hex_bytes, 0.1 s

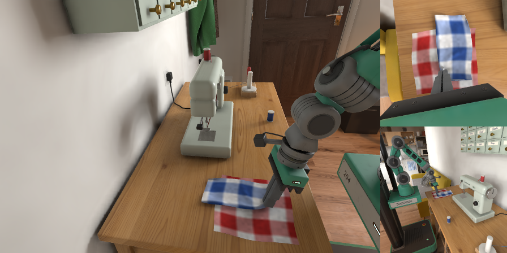R 177 482 388, -22 98 2, 7 0 100, 2. Camera 511, -3 52 85, 100 6 0

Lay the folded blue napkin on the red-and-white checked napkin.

76779E81E7E579982DFEF
